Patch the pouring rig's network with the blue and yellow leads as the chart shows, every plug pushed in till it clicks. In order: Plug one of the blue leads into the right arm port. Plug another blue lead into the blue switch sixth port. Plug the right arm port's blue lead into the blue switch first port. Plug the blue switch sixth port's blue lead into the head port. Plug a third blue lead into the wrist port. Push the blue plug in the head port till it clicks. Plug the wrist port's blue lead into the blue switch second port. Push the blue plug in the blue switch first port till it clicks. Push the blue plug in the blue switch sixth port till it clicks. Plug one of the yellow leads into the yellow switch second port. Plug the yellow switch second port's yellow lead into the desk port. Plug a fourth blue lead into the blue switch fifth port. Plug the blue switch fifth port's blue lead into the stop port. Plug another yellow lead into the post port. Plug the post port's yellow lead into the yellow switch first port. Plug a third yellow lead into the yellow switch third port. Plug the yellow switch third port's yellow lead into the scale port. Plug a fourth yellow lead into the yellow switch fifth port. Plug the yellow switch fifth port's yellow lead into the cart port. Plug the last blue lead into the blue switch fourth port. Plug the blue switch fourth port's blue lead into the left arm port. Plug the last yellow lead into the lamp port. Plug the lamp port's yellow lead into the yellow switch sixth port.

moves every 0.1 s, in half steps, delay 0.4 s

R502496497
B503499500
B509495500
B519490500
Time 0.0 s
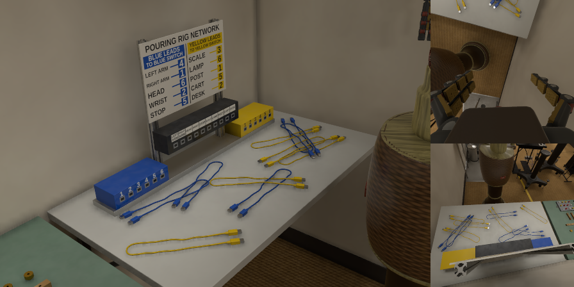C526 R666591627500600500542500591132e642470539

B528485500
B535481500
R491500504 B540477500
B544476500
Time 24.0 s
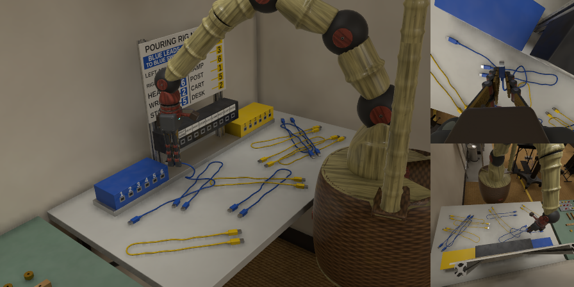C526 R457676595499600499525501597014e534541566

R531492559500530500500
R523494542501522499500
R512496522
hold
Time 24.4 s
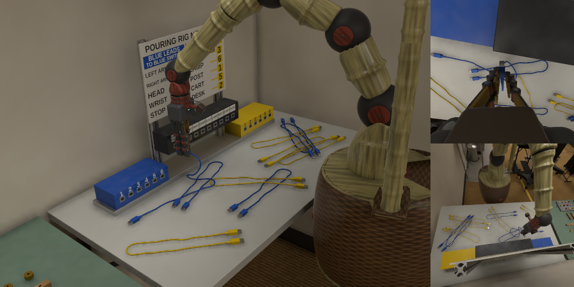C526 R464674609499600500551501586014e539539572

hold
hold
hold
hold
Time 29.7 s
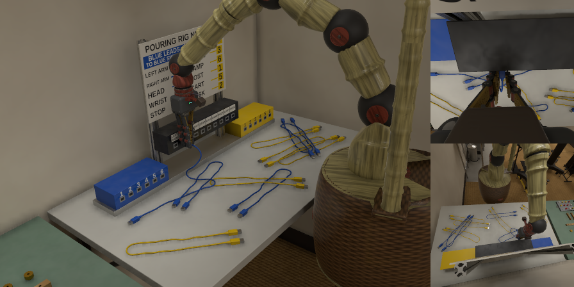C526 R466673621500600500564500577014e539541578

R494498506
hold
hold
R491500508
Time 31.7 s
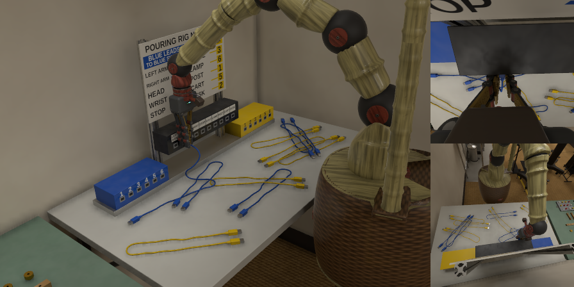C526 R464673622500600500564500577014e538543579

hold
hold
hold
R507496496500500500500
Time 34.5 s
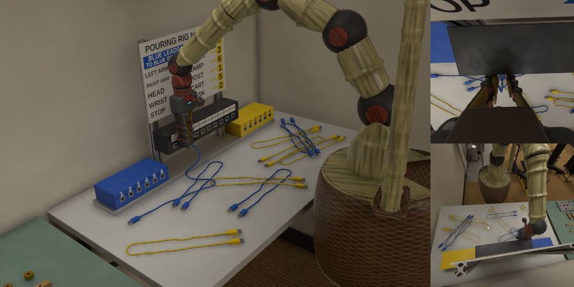C526 R465673622500600500564500577021e538542579

hold
hold
hold
R500496500
hold
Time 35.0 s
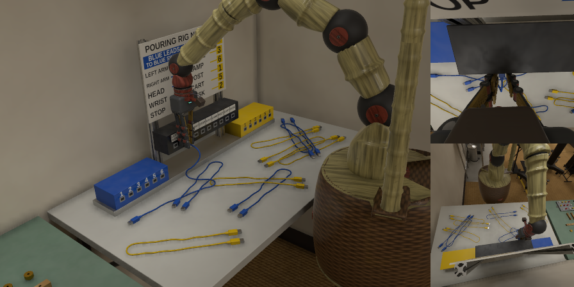C526 R465673622500600500564500577021e539542579

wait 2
R507478496
R512460489500498500500
R513456473500488500500
R514472459500476500500
R508486456500466500500
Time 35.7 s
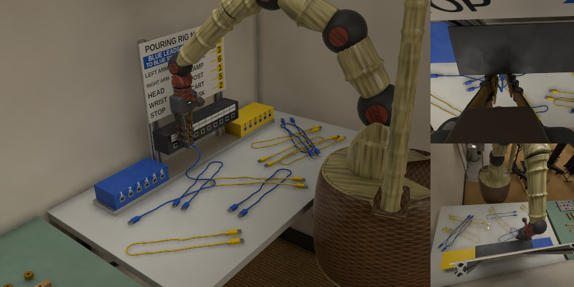C526 R465673622500600500564500577021e539542579

R501492460499464499500
R498496463499464499500
R495496466499464501500
R497494467499462501500
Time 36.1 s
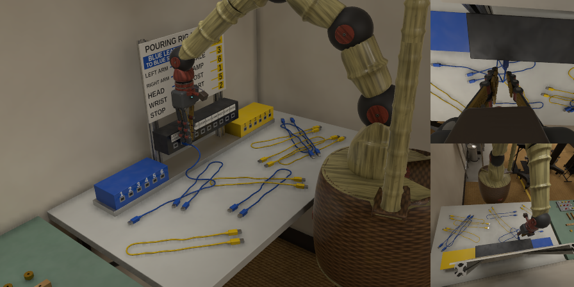C526 R467666616499600501555500583021e542537575

R495494469500462500500
R495496469500464500500
R492500469500464500500
R492502469500462500500
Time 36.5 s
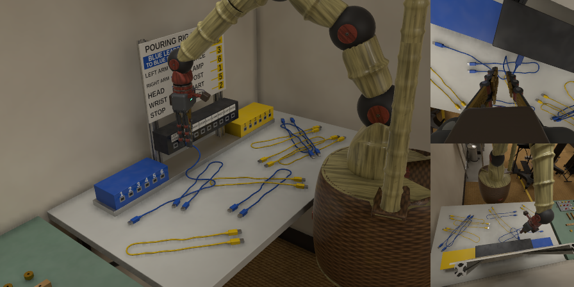C526 R466666609499600500532500595021e543535571

R494504470500462500500
R495508472499464501500
R492512472499464501500
R492516472500464500500
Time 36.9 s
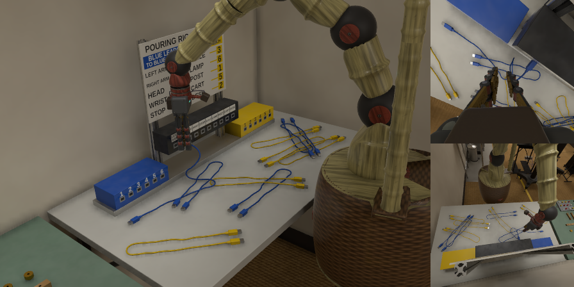C526 R464666602500600500506500600021e542534568

R491518473500464500500
R492522472500464500500
R494524473500462500500
R494524473499462501500
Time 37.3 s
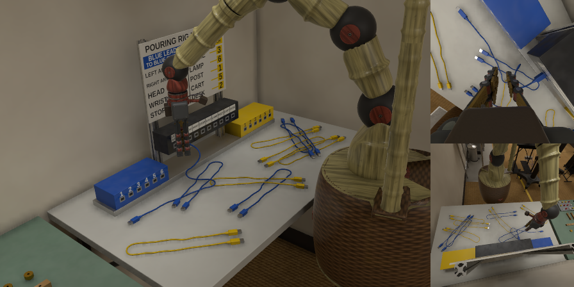C526 R462669596499600500480500598021e541535565

R492524474499464501500
R494526476500464500500
R495530477500464500500
R495532480499462501500
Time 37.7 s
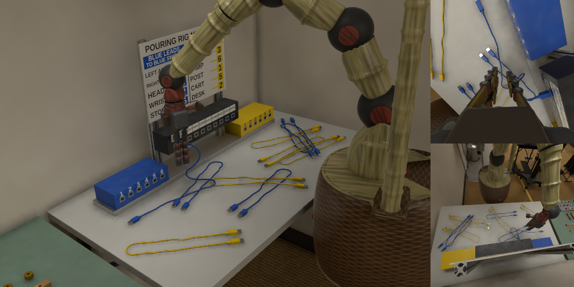C526 R460674589500600500455500589021e538537563

R495536483499462501500
R496542484500464500500
R496552484500464500500
R496562484500464503500
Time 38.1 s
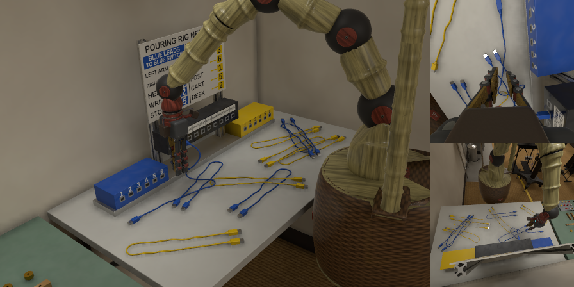C526 R458680584500600500433500575021e534540561

R499566487499464501500
R500558492500472500500
R500540494501480501500
R500518497500490503500
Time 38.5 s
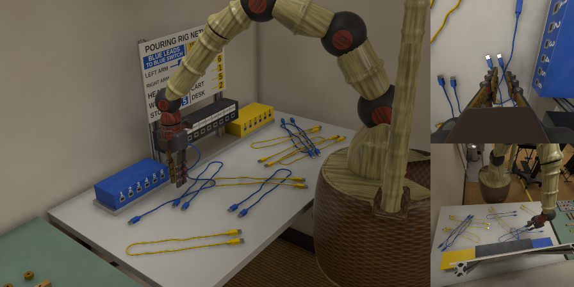C526 R457690581501600500416501555021e529546561

R503502500
hold
R501496501500500500500
hold
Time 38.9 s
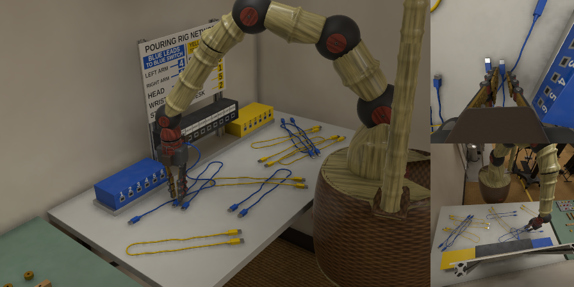C526 R456702579501600500408501538021e524553561

hold
R503500500
hold
R503504500
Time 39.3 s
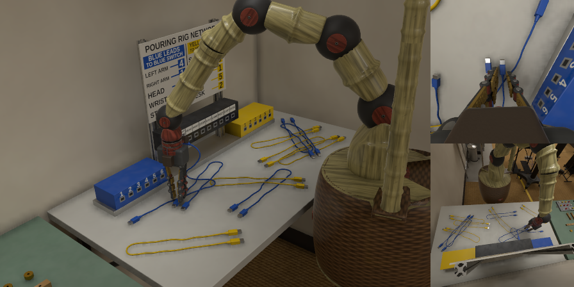C526 R456702579500600499407501538021e524553561

R501506501
R501508501
R503506503
R503504503
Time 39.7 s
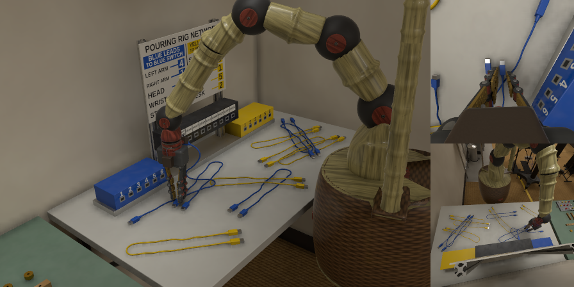C526 R456702579500600499407501538021e524554561

R503502500
hold
hold
R501496501500498500487
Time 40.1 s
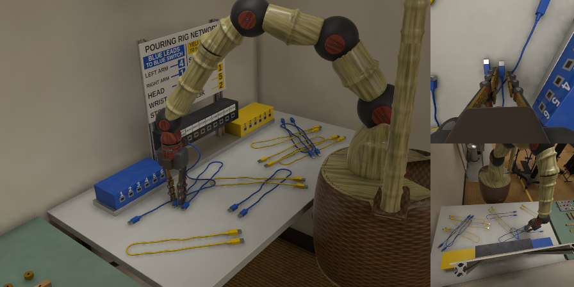C526 R456704579500600499407501538021e523555562

hold
hold
Re490500504
hold
hold
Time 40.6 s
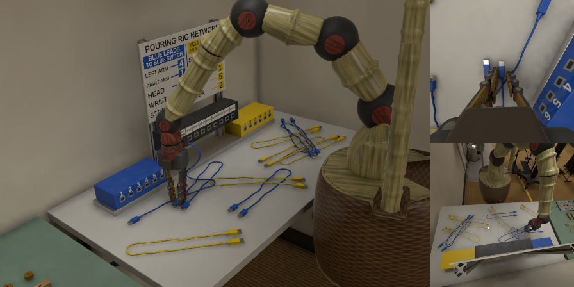C526 R456705579500600499407501537021e522556562

hold
hold
hold
hold
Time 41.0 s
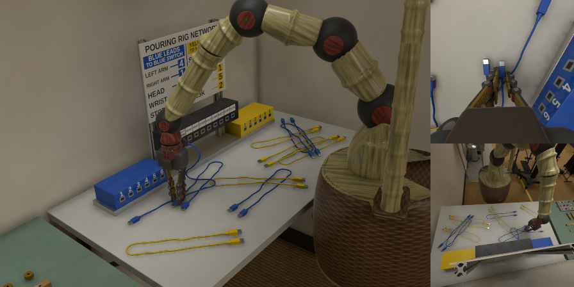C526 R456705579500600499407501537014e522555562

R503486503500510500500
R501476504500518500500
R500470508500528500500
R498472510500534500500
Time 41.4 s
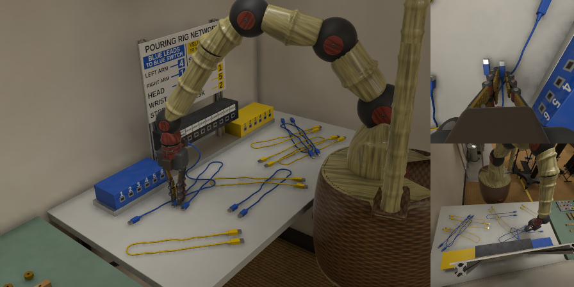C526 R456705579500600499407501537014e522555562

R497476511500538500500
R498482513500538500500
R500486511500538500500
R501488513500538500500
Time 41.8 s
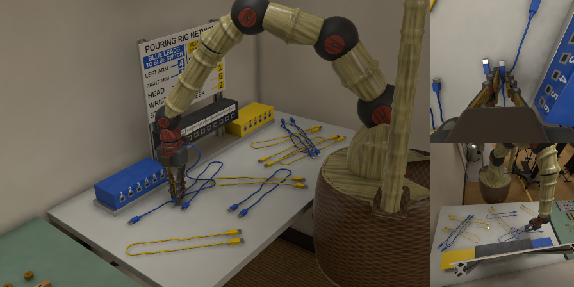C526 R456702580500600499412501547014e523553562

R501488513500538500500
R501488513500538500500
R501488513500538500500
R501490513500538500500
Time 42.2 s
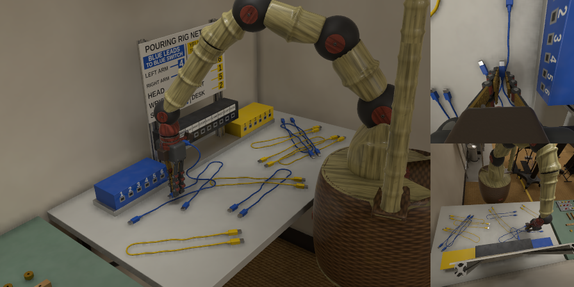C526 R455698582500600499428501569014e524552563

R502490514500538500500
R502492514501536501500
R500492514501536501500
R501492513500538500500
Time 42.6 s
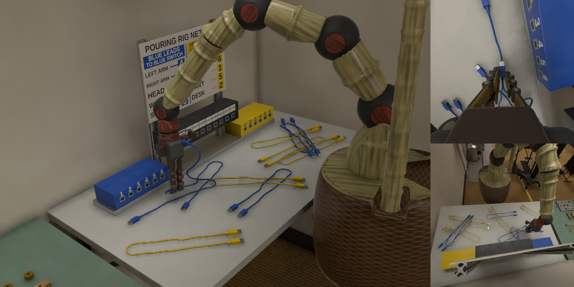C526 R454696585500600499449501586014e525552564

R498492513500538500500
R498494513500538500500
R500494514500538500500
R500494514500538500500
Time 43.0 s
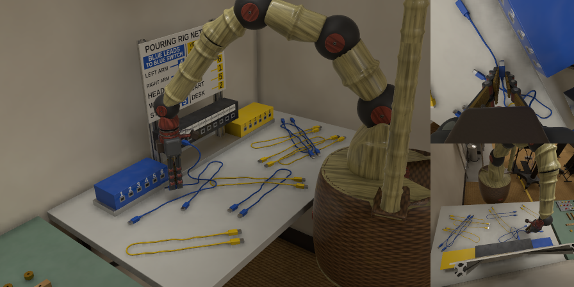C526 R454695588500600500473500596014e525551565

R497494514500538500500
R497496514500538500500
R495496513500538500500
R495496513501538501500
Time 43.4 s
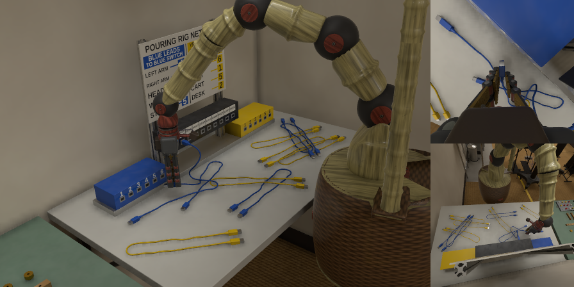C526 R453695590500600500500500600014e525552566

R494496511501538501500
R493496513500538500500
R491496514499538501500
R491496514499536501500
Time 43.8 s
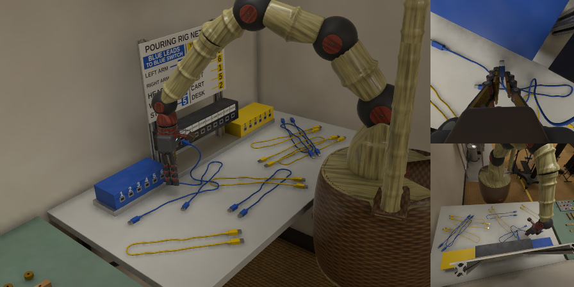C526 R452695593500600500527500596014e525553568

R494496511500528500500
R497496508500520500500
R500498506500512500500
hold
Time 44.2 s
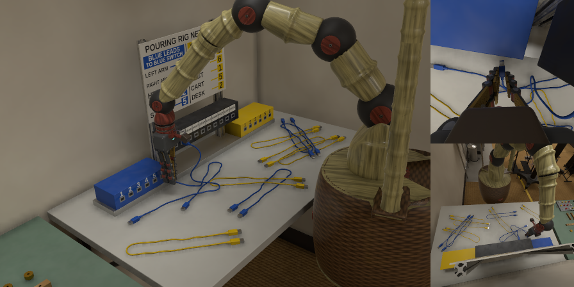C526 R450695596500600500552500586014e524554569

R503496500
hold
hold
hold
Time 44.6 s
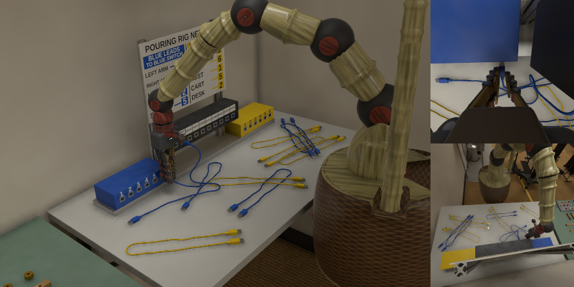C526 R449695598500600500565500576014e523555570

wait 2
R501496504
hold
R500494506
R500494506
hold
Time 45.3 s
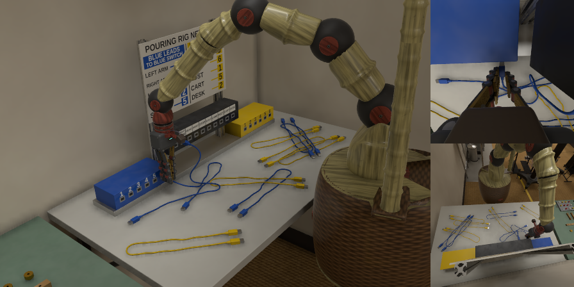C526 R449695597500600500565500576014e523555570

R500496503
R498496504
R497496506
R496496507
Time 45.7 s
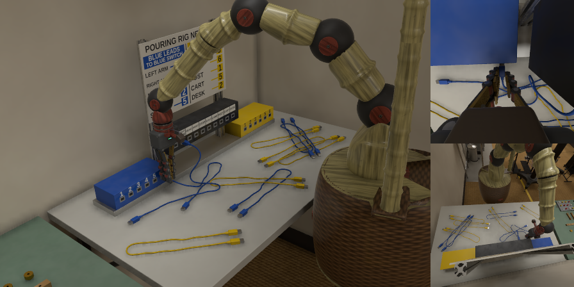C526 R448694598500600500565500576014e523556570

R496496507
R496496507
R497496506
hold
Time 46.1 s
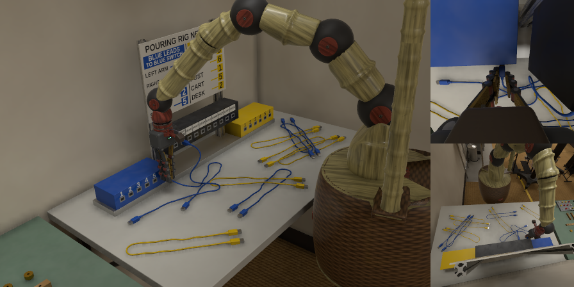C526 R448694599500600500565500576014e523556571

hold
R497498506
R494498508503500503500
R491498511
